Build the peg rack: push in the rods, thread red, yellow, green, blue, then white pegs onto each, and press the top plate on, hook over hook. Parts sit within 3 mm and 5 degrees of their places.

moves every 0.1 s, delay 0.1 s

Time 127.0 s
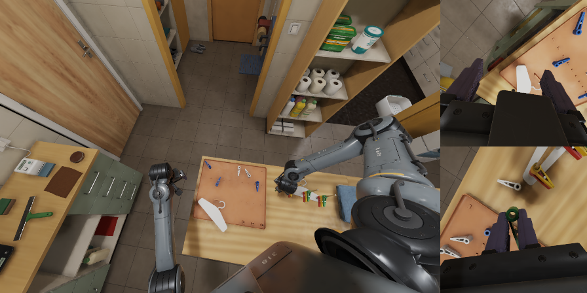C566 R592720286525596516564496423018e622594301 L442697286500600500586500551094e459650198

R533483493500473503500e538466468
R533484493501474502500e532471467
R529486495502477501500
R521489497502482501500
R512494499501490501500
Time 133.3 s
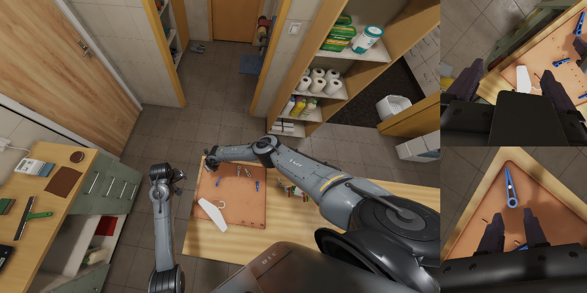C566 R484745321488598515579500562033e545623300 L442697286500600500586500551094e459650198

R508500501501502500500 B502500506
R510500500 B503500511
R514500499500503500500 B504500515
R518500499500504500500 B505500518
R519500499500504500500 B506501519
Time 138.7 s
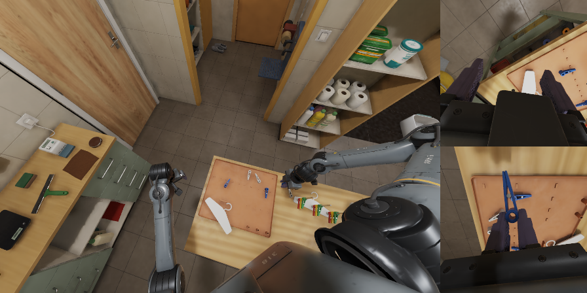C566 R594715283489599492487491401018e641580285 L444699284500600500586500551094e461651196

R552486479492536496500
R552493479491536496500
R552499479491536495500
R552502479492536494500
R552504479492536494500
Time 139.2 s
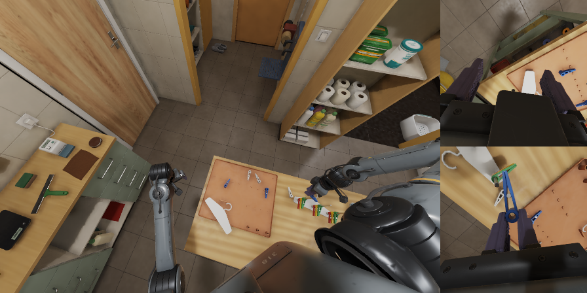C566 R623709272488598484426480436018e644565281 L444699284500600500586500551094e461651196

R553505480491536493500
R552505479491535492500
R551505479492535492500
R551504479492535492500
R548504481492532492500
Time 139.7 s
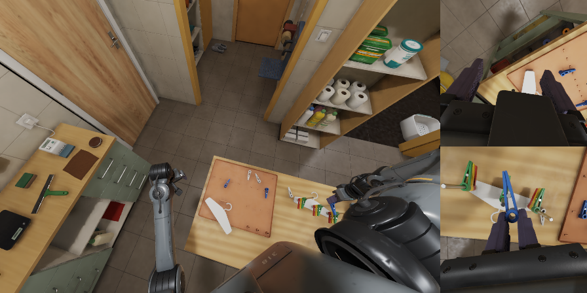C566 R652711260487596477401487501018e644569281 L444699284500600500586500551094e461651196

R538503485494525493500
R526502490496518494500
R513501495498509497500
R504501499499503499500
hold
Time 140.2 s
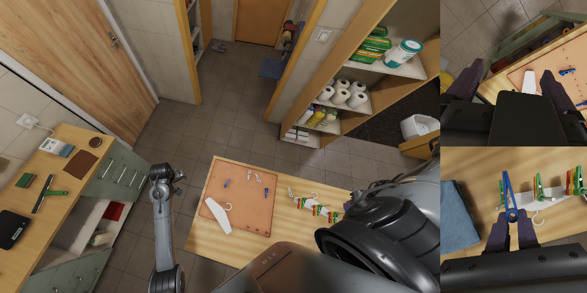C566 R670712253487595472409500542018e644577279 L444699284500600500586500551094e461651196

R499500500
hold
hold
R505501496
R509501491
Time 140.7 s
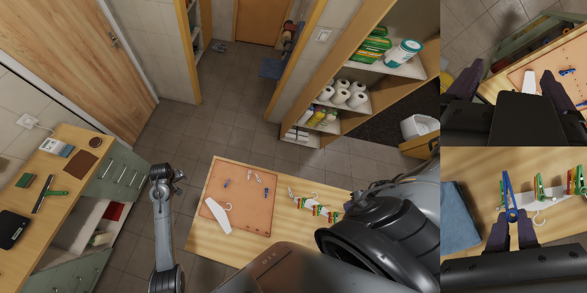C566 R670713253487595472409500542018e644577279 L444699284500600500586500551094e461651196

R510501488
R510502489500499500500
R506504493
R502505498
R500507500
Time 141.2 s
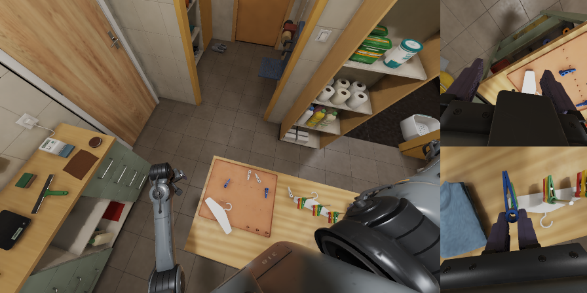C566 R675714248487595472409500542018e644581278 L444699284500600500586500551094e461651196

R500510500
R500516500
R499523500e496526497
R499531500e493534495
R500535501
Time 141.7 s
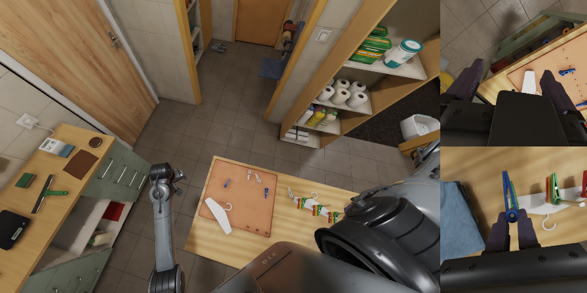C566 R675721248487595472409500542018e643589277 L444699284500600500586500551094e461651196

R500531499
R500524499
R501513500
hold
hold
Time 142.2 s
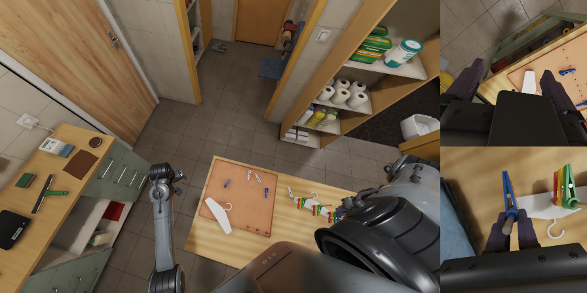C566 R674736248487595472409500542018e640605272 L444698284500600500586500551094e461651196

hold
R500500500500500500515
hold
hold
hold
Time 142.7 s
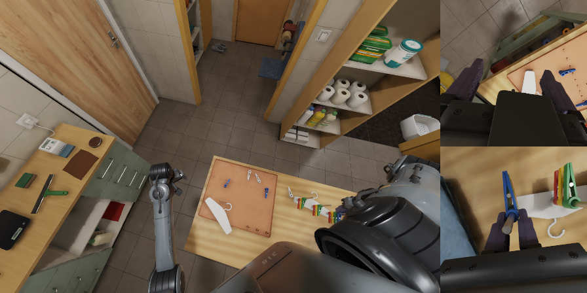C566 R675736248487595472409500542019e640604272 L444698284500600500586500551094e461651196

hold
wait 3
R502489505
R503479512
R498480528501499500500
R486488538501498500500
